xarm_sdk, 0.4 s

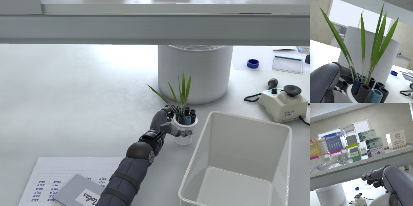R 452 -62 490, -11 89 -44, 87 30 38, 96, tips 15 -12 123, 21 106 124, 4 106 125, -13 107 122, -28 104 102. L 461 669 93, 89 -18 -43, -34 -87 -34, 63, tips 14 -9 124, 20 -85 125, 3 -89 125, -13 -83 122, -28 -83 109. Camera -118 133 739, 53 61 -59, 75 -66 -2
right.set_servo_cartesian([452.3, -62.1, 490.2, 139.1, -54.0, 143.7])
right.set_gripper_position(850)
right.move_thumb(14.9, -11.9, 123.1)
right.move_index(21.1, 105.6, 124.2)
right.move_middle(3.9, 106.2, 125.3)
right.move_ring(-12.6, 106.7, 121.6)
right.move_little(-28.1, 104.3, 102.2)
left.set_servo_cartesian([461.3, 669.2, 93.1, -141.2, -56.7, -55.5])
left.set_gripper_position(553)
left.move_thumb(14.0, -9.3, 124.4)
left.move_index(20.5, -84.8, 125.2)
left.move_middle(3.4, -88.8, 125.3)
left.move_ring(-12.6, -82.7, 121.7)
left.move_little(-27.5, -83.3, 109.1)

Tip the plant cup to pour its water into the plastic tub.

right.set_servo_cartesian([451.7, -62.6, 490.4, 139.1, -54.0, 143.7])
left.set_servo_cartesian([444.9, 656.4, 189.5, -141.4, -56.7, -63.7])
left.set_gripper_position(421)
left.move_thumb(16.8, -35.8, 120.4)
left.move_index(20.1, -70.8, 124.3)
left.move_middle(3.9, -77.3, 124.2)
left.move_ring(-12.6, -79.9, 121.7)
left.move_little(-27.6, -83.3, 109.0)
